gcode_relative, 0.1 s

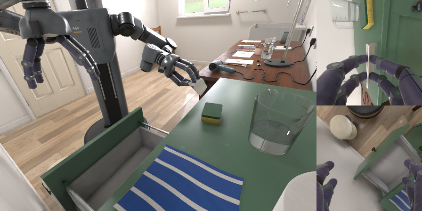R 677 38 1008, 0 0 -100, 0 100 0, 151, tips 22 -87 176, 22 87 176, -22 87 176, -22 -87 176. L 514 511 867, 64 65 -42, -30 -29 -91, 0, tips 22 8 176, 22 -11 177, -22 -11 177, -22 8 177. Camera 1178 256 1160, -85 10 -52, 16 98 -8

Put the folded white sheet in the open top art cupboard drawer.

T2 G91 G1 X13.3 Y-18.9 Z0.6 A0.0 B1.7 C-5.0 S0.0
